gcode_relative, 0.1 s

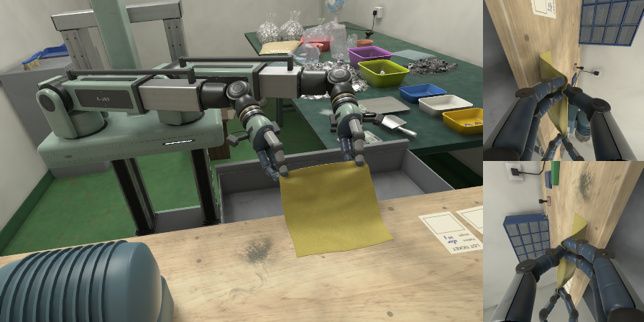R 511 414 1000, 89 24 -39, -38 -10 -92, 0, tips 0 -3 145, 12 9 146, -12 8 146. L 513 581 1002, 91 -16 -38, 38 -6 92, 0, tips 0 6 147, 12 -7 148, -12 -5 149. Camera 1004 300 1369, -83 5 -55, 12 99 -9

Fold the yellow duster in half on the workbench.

T1 G91 G1 X-1.6 Y0.9 Z17.6 A-0.1 B0.1 C0.0 S0.0
T2 G91 G1 X-1.0 Y0.9 Z17.6
